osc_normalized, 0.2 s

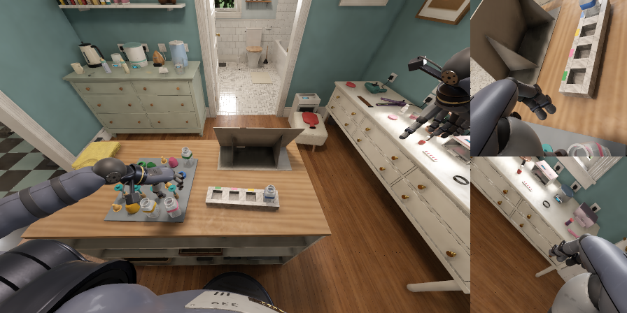R 604 -453 405, 0 0 -100, 43 -90 0, 96, tips 15 -12 123, 21 106 124, 4 106 125, -13 107 122, -28 104 102. L 380 318 173, 1 0 -100, -76 64 0, 46, tips 15 -16 124, 24 -77 125, 7 -77 125, -10 -40 66, -21 -39 60. Base. Camera 128 16 705, 66 14 -74, 20 -98 0

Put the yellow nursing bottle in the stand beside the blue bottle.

[0.000, 0.000, 0.000, 0.000, 0.000, 0.000, -1.00, 0.000, 0.000, 0.000, 0.000, 0.000, 0.000, 0.000, 0.000, 0.000, 0.000, 0.000, 0.000, 0.000, 0.000, 0.000, -0.078, 0.215, -0.023, -0.006, -0.002, -0.065, 0.03, 0.000, 0.000, 0.000, 0.000, 0.000, 0.000, 0.000, 0.000, 0.000, 0.000, 0.000, 0.000, 0.000, 0.000, 0.000, 0.000, 0.000, 0.000]
